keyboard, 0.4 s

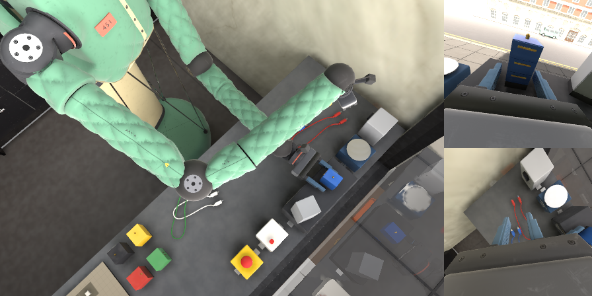R 318 1062 507, 32 94 14, 34 2 -94, 33. L 269 1208 259, 77 6 -64, -64 0 -77, 66. Base. Camera 1336, -9 95 31, 100 9 0

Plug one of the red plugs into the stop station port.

L> a23 r1 w21
